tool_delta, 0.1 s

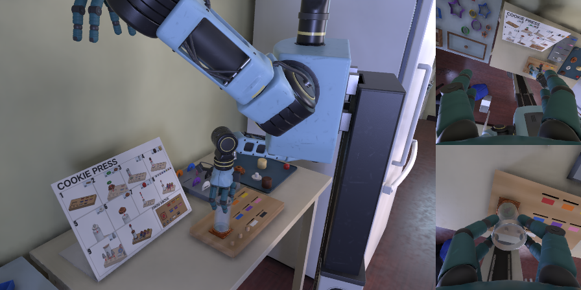R 30 609 896, 1 100 -1, 35 0 94, 28, tips 19 -22 131, 19 22 130, -19 28 131, -19 -25 131. L -228 76 726, 0 100 0, 33 0 95, 112, tips 19 66 131, 19 -66 131, -19 -66 131, -19 66 131. Base. Camera 745, 1 41 91, 100 -2 0

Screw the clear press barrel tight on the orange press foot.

R500500500499501522480t500507498i500488496m500486497r500514496 L500501500 B500500500
